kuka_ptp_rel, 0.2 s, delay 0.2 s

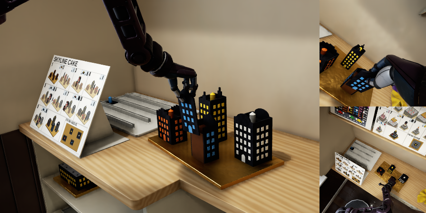R joints 47 129 -109 109 2 -30 136, 90 -652 204, 6 -20 -98, 26 -94 21, 1, tips 13 31 105, 20 43 106, 6 45 105, -8 35 50, -18 34 45. Torso joints 772. Base. Camera -797 -377 486, 93 -21 -31, -24 -97 -8

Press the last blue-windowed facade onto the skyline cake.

PTP_REL {A1 -1.18, A2 1.64, A3 1.56, A4 0.91, A5 0.73, A6 0.34, A7 -0.15}
GRIP(0.3)
